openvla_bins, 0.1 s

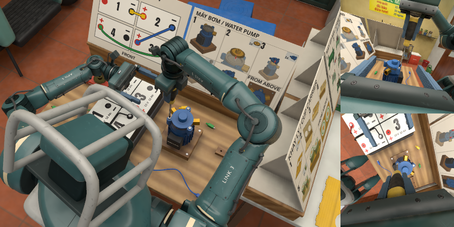R 2 -59 1029, -5 51 86, 62 -66 43, 29. L -85 -87 1130, 88 42 -22, -47 74 -48, 110. Base. Camera 1163, 3 -52 -85

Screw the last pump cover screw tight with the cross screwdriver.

128 128 128 128 128 128 0 128 128 128 128 128 128 254 128 128 128
